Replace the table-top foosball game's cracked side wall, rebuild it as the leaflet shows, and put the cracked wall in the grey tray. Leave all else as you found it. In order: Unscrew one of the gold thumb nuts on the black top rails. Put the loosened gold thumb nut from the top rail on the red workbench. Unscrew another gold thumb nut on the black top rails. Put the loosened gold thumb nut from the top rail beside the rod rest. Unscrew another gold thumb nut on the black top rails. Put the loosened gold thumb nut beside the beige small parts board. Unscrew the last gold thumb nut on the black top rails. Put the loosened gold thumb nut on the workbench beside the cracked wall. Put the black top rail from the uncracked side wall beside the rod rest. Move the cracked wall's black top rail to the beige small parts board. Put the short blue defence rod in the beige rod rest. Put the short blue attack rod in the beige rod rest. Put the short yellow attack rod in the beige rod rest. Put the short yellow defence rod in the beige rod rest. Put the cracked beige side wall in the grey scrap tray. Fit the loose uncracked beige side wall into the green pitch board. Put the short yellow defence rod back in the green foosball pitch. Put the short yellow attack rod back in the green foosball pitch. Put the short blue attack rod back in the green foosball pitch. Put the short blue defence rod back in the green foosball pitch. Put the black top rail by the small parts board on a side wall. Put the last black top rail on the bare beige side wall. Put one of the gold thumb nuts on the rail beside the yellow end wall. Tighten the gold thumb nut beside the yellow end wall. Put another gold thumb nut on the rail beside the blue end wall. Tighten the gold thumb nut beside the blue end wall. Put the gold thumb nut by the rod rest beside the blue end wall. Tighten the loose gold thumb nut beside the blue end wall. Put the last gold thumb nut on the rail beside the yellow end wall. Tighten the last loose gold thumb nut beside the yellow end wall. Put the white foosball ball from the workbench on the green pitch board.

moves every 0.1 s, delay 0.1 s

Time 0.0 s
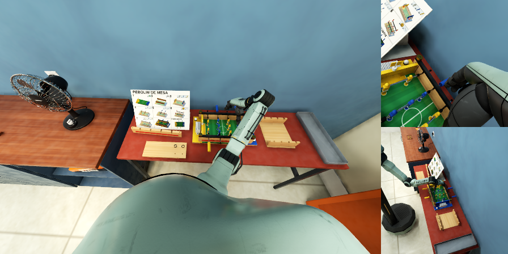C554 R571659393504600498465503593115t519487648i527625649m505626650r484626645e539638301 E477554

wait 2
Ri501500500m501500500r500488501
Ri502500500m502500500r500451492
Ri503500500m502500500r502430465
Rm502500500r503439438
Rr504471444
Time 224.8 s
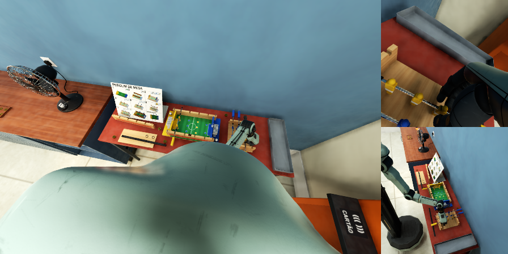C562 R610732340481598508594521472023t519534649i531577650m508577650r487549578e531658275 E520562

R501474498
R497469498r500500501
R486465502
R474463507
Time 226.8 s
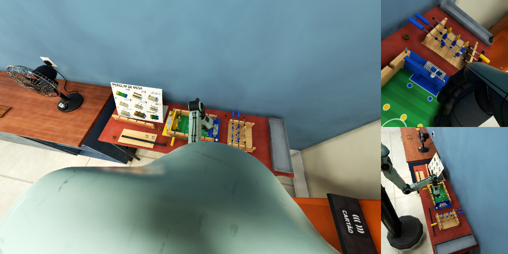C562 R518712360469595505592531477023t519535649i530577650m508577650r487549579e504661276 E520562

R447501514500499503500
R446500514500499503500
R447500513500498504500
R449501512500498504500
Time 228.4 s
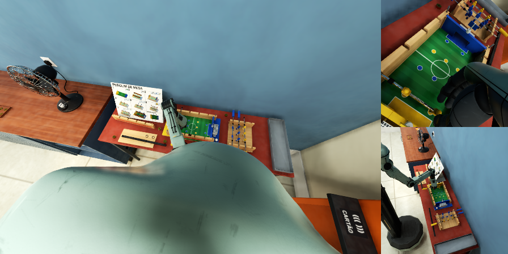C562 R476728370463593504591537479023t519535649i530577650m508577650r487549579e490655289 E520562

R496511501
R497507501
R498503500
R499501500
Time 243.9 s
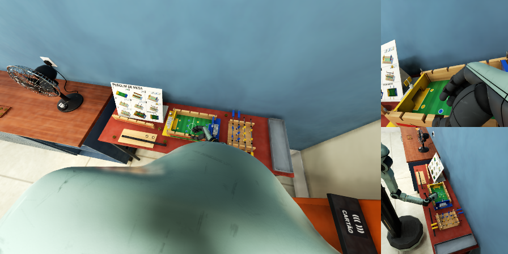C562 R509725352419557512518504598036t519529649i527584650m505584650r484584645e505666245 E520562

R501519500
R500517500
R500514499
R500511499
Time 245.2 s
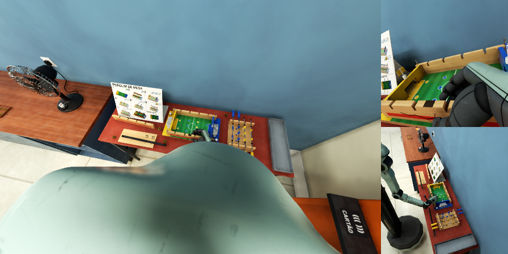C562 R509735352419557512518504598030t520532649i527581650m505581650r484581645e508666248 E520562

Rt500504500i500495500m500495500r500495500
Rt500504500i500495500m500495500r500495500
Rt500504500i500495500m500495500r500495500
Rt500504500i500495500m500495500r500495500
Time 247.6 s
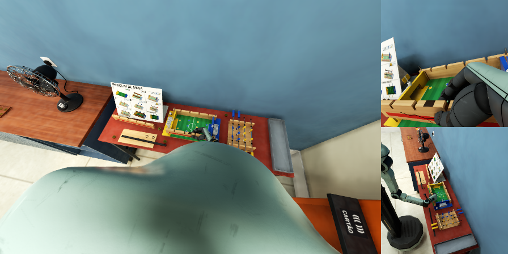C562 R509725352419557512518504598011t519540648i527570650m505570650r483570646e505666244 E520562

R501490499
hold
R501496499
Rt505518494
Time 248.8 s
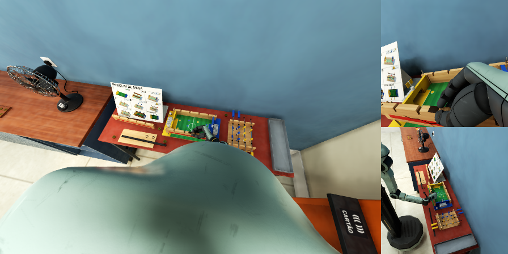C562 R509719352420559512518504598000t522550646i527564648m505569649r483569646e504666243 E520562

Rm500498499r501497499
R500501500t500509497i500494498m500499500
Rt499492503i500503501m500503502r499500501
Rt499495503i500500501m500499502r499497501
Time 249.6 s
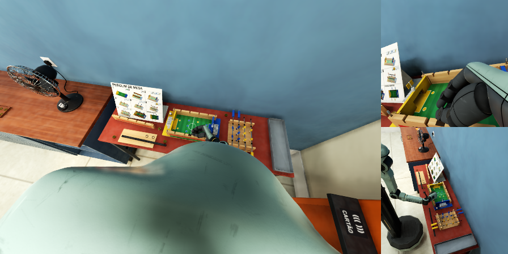C562 R509717352420559512518504598000t520547649i527565650m505563650r484563645e503666242 E520562

R499512500500500502500t500487500i500513500m500515500r501511499
R501514501t500488500i500512500m500513500r500513500
R502511500500500501500t500490500i500509500m500509500r500511500
Rt500494500
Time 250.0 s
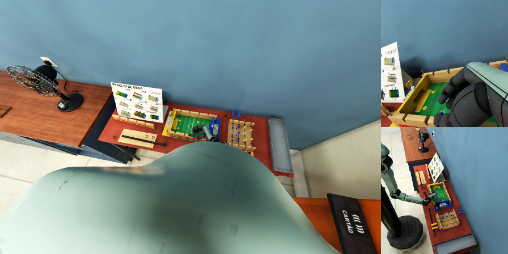C562 R509722352419557512518505598028t520533649i527579649m505580650r484579645e505666244 E520562

hold
hold
hold
R499507501
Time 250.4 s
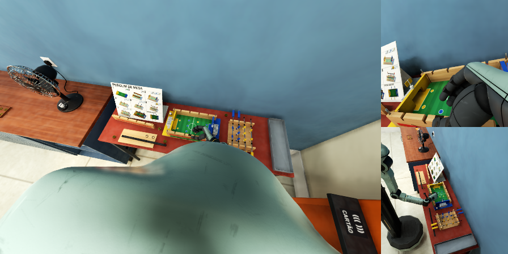C562 R509722352419557512518505598036t519529649i527583650m505583650r484584645e505666244 E520562

R499514502
R499515501
R499513500
R500512500
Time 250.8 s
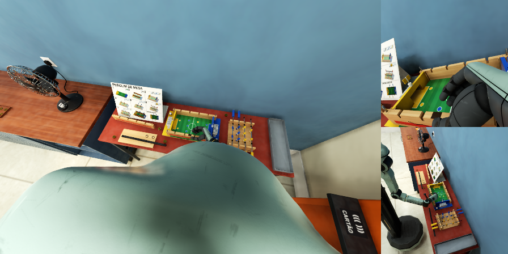C562 R509727352418557512517505598036t519529649i527583650m505583650r484584645e506666245 E520562

R500512501
R499511500
R499510500
R500509500
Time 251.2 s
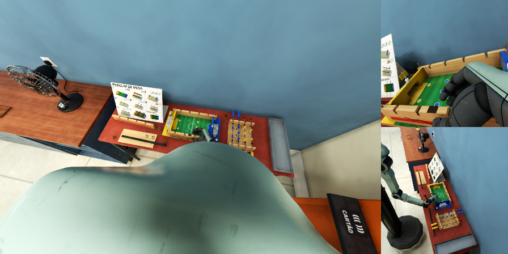C562 R508733352418557512517505598036t519529649i527583650m505583650r484584645e507666248 E520562

R500508500
hold
hold
R500500500
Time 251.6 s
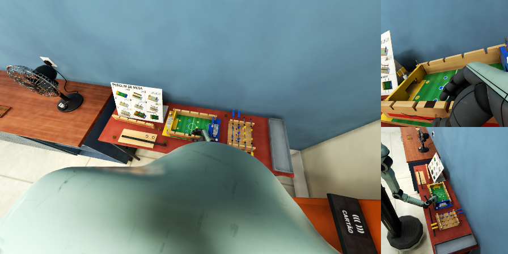C562 R508735352419557512518505598036t519529649i527583650m505583650r484584645e508666249 E520562

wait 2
R501501500
Rt500502500m500499500r500499500
Rt500505500i500497500m500495500r500495500
Rt500505500
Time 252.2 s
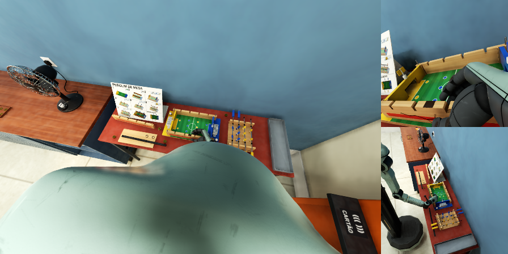C562 R509736352419557512518505598035t519530649i527583650m505583650r484584645e508666249 E520562

Rt500504500i500497500m500495500r500495500
Rt500504500i500497500m500495500r500495500
Ri500497500m500495500r500495500
Rt500503500i500497500m500495500r500495500
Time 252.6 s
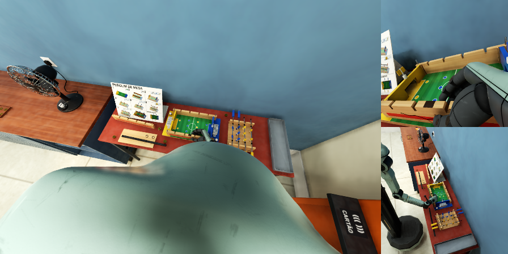C562 R508736352419557512517505598023t520535649i527579650m505576650r484577645e508666249 E520562

Rt500504500i500496500m500495500r500495500
Rm500495500r500495500
Rt500499500i500496500m500495500r500495500
Ri500496500m500495500r500495500
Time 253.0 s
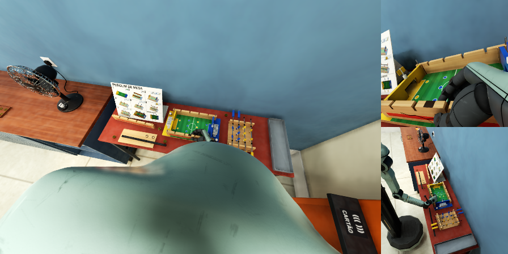C562 R508736352419557512517505598016t520538649i527575650m505571650r484571645e508666249 E520562

Rm500500499r500499500
Ri500496501r500501500
Ri500496501m500502500
R500500500500501500500i500495500
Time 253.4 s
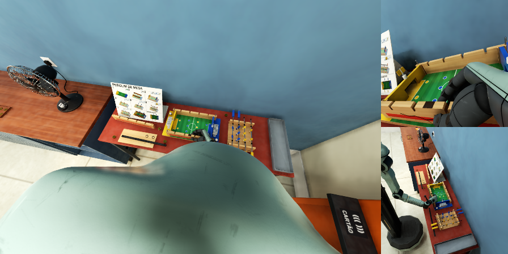C562 R508736352419557512517505598016t520536649i527571650m505570649r484570646e508666249 E520562

R500500500i500493499
Rt500505499i500496498m500499499r500499500
R500497499t501512497i500493497m500497498r500498499
R500493499t501519495i500490496m500495498r500497499
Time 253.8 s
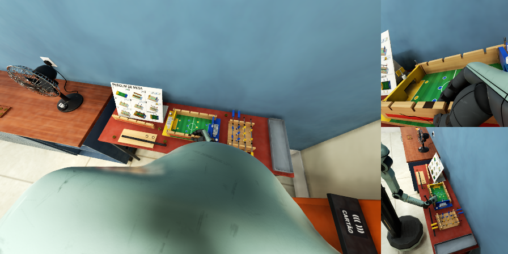C562 R509736352419557512518505598014t520536649i527568650m505570650r484570646e508666248 E520562

R500491499501500501500t502520494i499488496m500495498
R500491500
R500495500i499487495r501497499
hold
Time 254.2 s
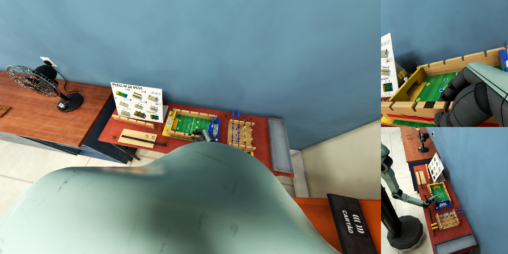C562 R508732352419557513518504598011t519539648i527568650m505569649r483569645e507666247 E520562

hold
R500492500
R500486500
R500484500
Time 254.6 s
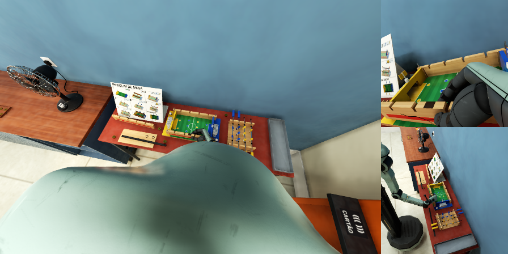C562 R508731352419557513518504598011t519538648i527568650m505569649r484569645e506666246 E520562

R500484500
R500483500
R500485501
R500492500
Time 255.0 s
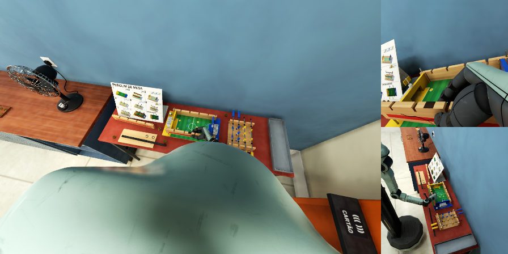C562 R508723352419557513518504598011t519538648i527568650m505569649r484568645e505666244 E520562

R500497500
hold
hold
R500491500
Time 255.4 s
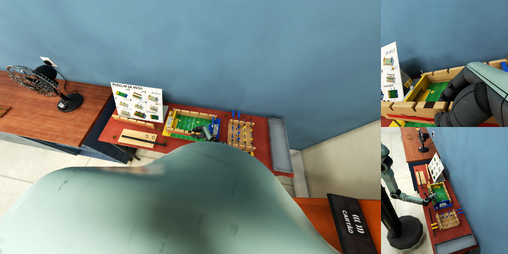C562 R508722352419557513518504598011t519538648i527568650m505569649r484568645e504666244 E520562

R500482500
R501478500
R502477499
R507476499
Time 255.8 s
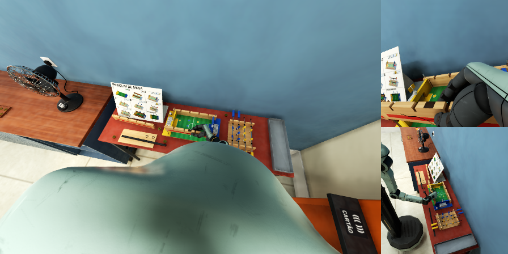C562 R509713352419557513518504598011t519538648i527568650m505569649r484568645e503666242 E520562

R515475499t504519494
R524479498500504501500
R533485496500509501500
R541489494500513500500
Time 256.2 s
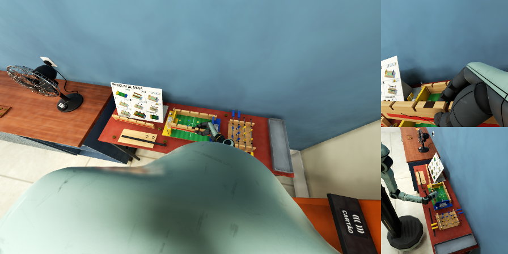C562 R519704351420556519525504597011t520538648i527568650m505568649r484568645e503666242 E520562

R547490494500514500500
R550490494500514500500
R553489495500514500500
R553489495500514500500
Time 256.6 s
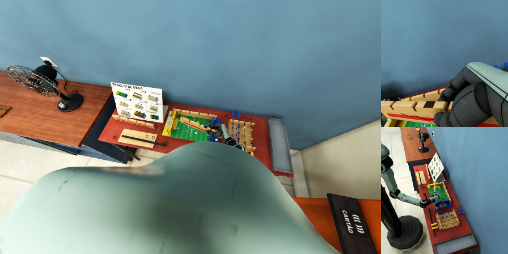C562 R542700349425556535545504589011t520538648i527568650m505568649r484568645e504666243 E520562

R552489495500514500500
R551488494500514500500
R550488494500513500500
R551488495500514500500
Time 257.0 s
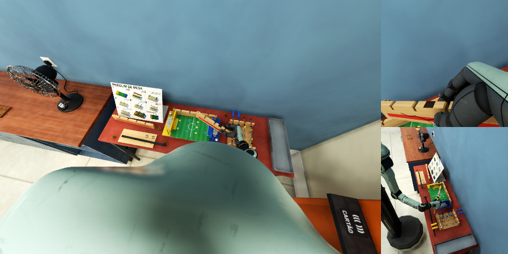C562 R565694346434556550563504578011t520538648i527568650m505568649r484568645e508666246 E520562

R552488495499514500500
R552488495499514500500
R551488495500514500500
R551488495500514499500
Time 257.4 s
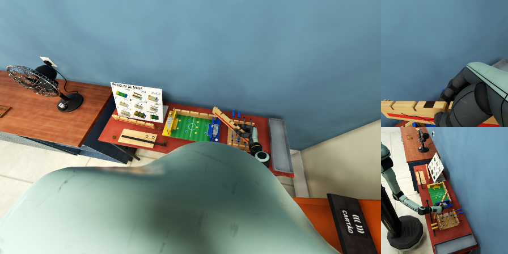C562 R588689344446556562578505563011t520538648i527568650m505568649r484568645e515666249 E520562

R552488495500514499500
R552488496500514500500
R552488496500514500500
R552488496500515500500
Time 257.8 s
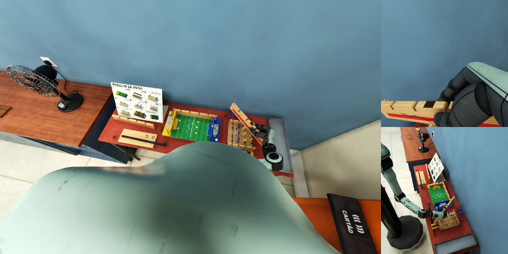C562 R608685342458556571588505548011t520538648i527568650m505568649r484568645e522665251 E520562

R552487496500515499500
R551487496500514499500
R551488496500514500500
R551488496500515500500
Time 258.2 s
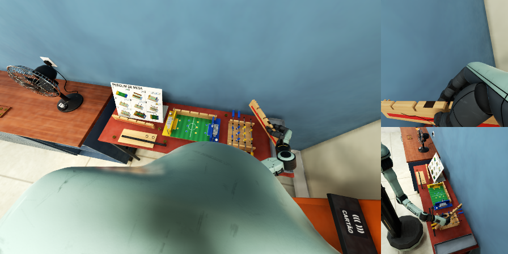C562 R634679340475556579596505526011t520538648i527568650m505568649r484568645e536661255 E520562

R551488496500515499500
R551488496499515499500t502519494r500499500
R550488495499515499500
R547488495500515499500
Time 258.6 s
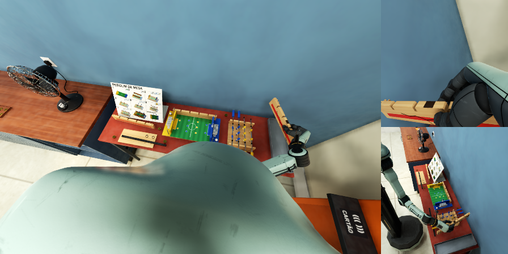C562 R657674337493557582600505505011t520538648i527568650m505568649r484568645e546656259 E520562

R544490496500516500500
R537493498500514500500
R530497500500510499500
R523504500
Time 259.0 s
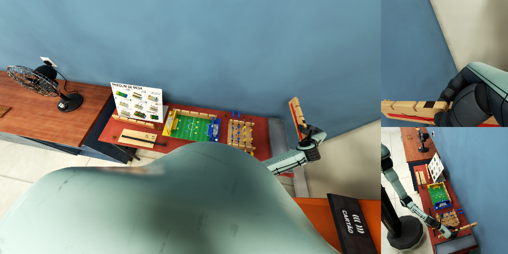C562 R673672335507556582599505488011t520538648i527568650m505568649r484568645e553652262 E520562

R518509500
R510507499
hold
R499499500500501500500
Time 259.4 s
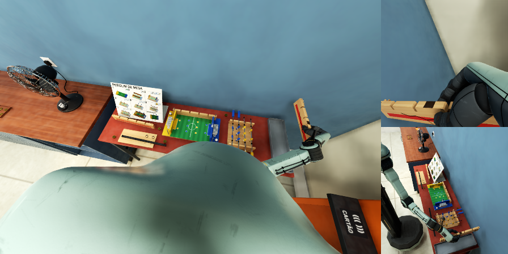C562 R679674335510556582599505485011t520538648i527568650m505568649r484568645e558649263 E520562

hold
hold
hold
R500503500
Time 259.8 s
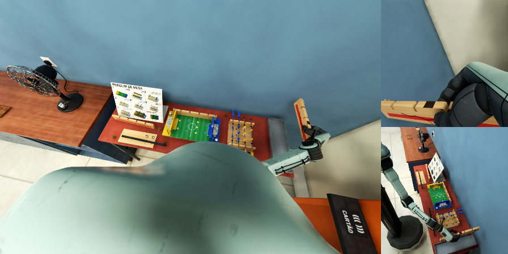C562 R679674335510556582599505484011t520538648i527568650m505568649r484568645e559649264 E520562

R499507500e499508500
R499512500e499516500
R499517500e500520500
R500521500e500520500
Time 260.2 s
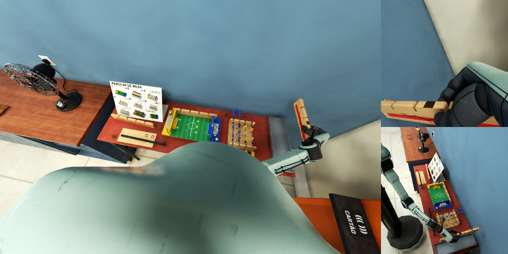C562 R679674335510556582599505484011t520538648i527568650m505568649r484568645e559649264 E520562

R500526500e500520500
R500523499e500520500
R500519499e500520500
R500518500e500520500
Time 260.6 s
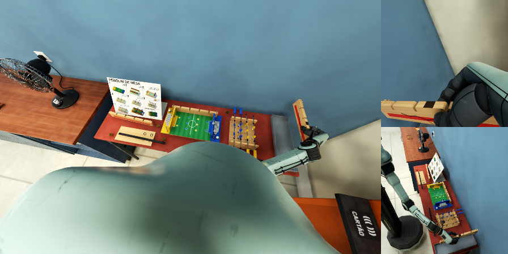C562 R679676335510556582599505484011t520538648i527568650m505568649r484568645e558649264 E520562

R499519500e500520500
R500518500e499520500
R500519500e500521500
R500519500e500521500
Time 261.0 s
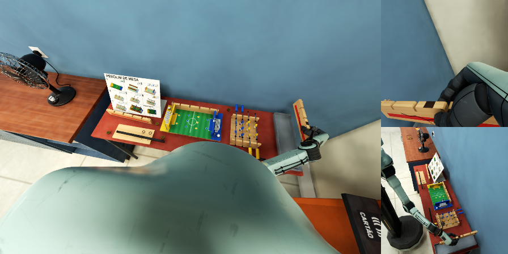C562 R679676335510556582599505484011t520538648i527568650m505568649r484568645e559649264 E520562

R499520500e499521500
R499520500e499521500
R499520499e500521500
R500518499e500520500
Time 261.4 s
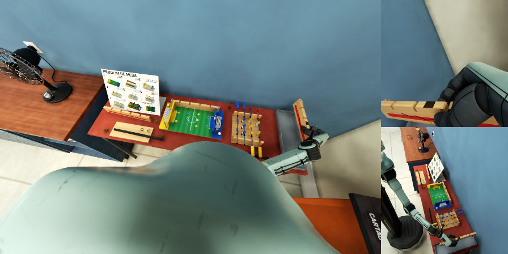C562 R679676335510556582599505484011t520538648i527568650m505568649r484568645e558649264 E520562

R500519500e500520500
R500519500e500520500
R500519500e500520500
R500519500e500520500
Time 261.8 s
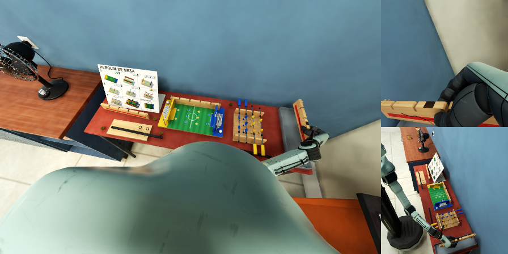C562 R679676335510556582599505484011t520538648i527568650m505568649r484568645e559649264 E520562

R499518500e499521500
R499514499e499521500
R500508499e500515500
R500503500
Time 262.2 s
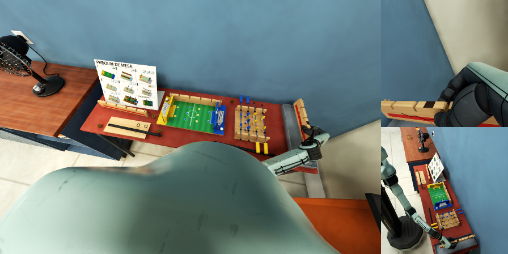C562 R679674335510556582599505484011t520538648i527568650m505568649r484568645e558649264 E520562

hold
hold
hold
R500500499499500499500
hold
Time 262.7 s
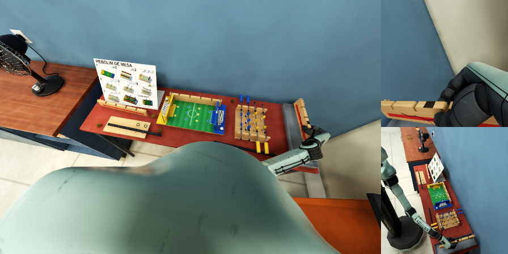C562 R679674335510557582599505484011t520538648i527568650m505568649r484568645e559649264 E520562

R499503500500500499500
R499506500t501519494i500488496
R499505500
hold
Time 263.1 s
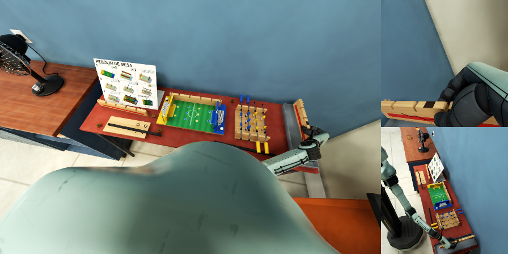C562 R679676335511557581599503484011t520538648i527568650m505568649r484568645e558649264 E520562

hold
hold
R497504496500501499500
R495511492
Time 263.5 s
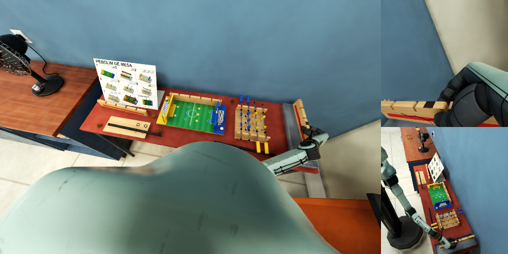C562 R679677335512557581599503484011t520538648i528568650m505568649r484568645e557650263 E520562

R495517493500501499500
R498520496
R499519498
R500514499
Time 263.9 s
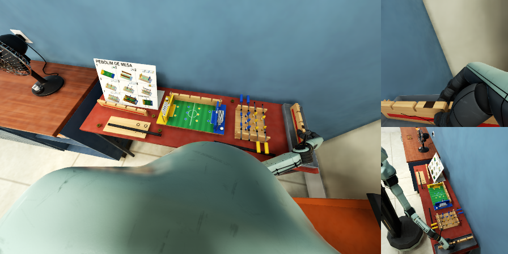C562 R678685332513557581599502483011t520538648i528568650m505568649r484568645e556651262 E520562

R500509499
R499506499t501514496i499491497
Rt500505499i500497499m500499500r500499500
Rt500499500i500501500m500501500r500501500
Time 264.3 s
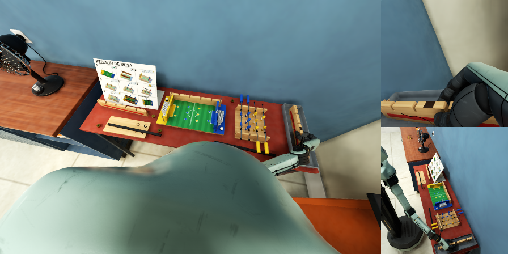C562 R678688332513557581599502483011t520538648i528568651m505568649r484568645e556651262 E520562

R500499501
Ri500501500m500501500r500502500
Rt501500500i500501500m500501500
Rt500498500i500503500m500503500r500503500
Rt500493499i500508499m500508500r500508500
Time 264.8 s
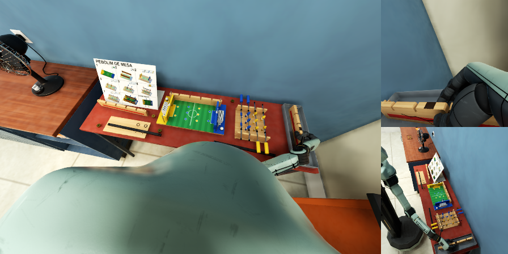C562 R678688332513557581599502483015t520536649i528570651m505570649r484570646e556651262 E520562

Rt500490499i500512499m500511500r500512500
Rt500489500i500513500m500513501r500513500
Rt500494501r500510500
Rt500498501
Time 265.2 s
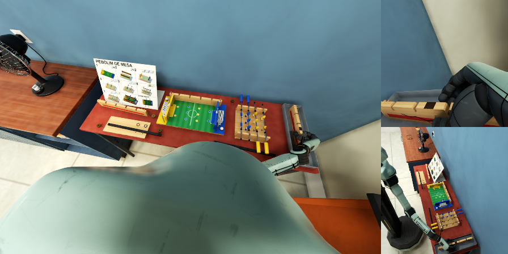C562 R678688332513557581599502483039t520525648i528583650m505583650r484583646e556651262 E520562

Rt500502500
Rt500502500
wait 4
R500500500
hold
hold
R500492500
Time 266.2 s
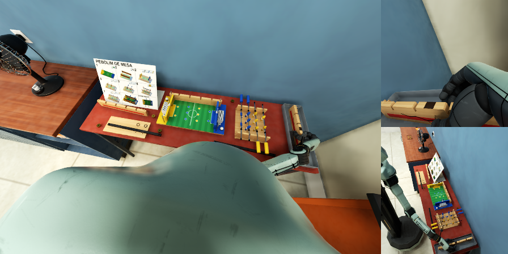C562 R678688332513557581599502483040t520526649i528586650m505586650r484587646e556651262 E520562

R500483499
R500475499
R500472500
R500474501
